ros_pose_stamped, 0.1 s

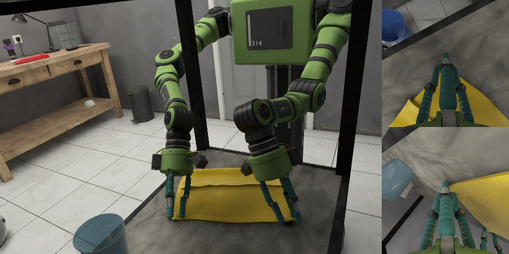R 710 -52 727, 65 22 -73, -72 -15 -68, 24. L 616 192 726, 25 43 -87, 97 -4 26, 30. Camera 1084 297 1172, -74 -52 -42, -52 84 -14
right_pose: {position: {x: 0.7097, y: -0.0516, z: 0.7267}, orientation: {x: -0.731, y: 0.575, z: -0.198, w: 0.309}}
right_gripper: {position: 0.0242}
left_pose: {position: {x: 0.6160, y: 0.1917, z: 0.7264}, orientation: {x: -0.677, y: -0.689, z: -0.251, w: 0.064}}
left_gripper: {position: 0.0305}

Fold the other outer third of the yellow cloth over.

right_pose: {position: {x: 0.7056, y: -0.0487, z: 0.7207}, orientation: {x: -0.731, y: 0.575, z: -0.198, w: 0.309}}
right_gripper: {position: 0.0004}
left_pose: {position: {x: 0.6144, y: 0.1870, z: 0.7214}, orientation: {x: -0.679, y: -0.689, z: -0.247, w: 0.066}}
left_gripper: {position: 0.0206}
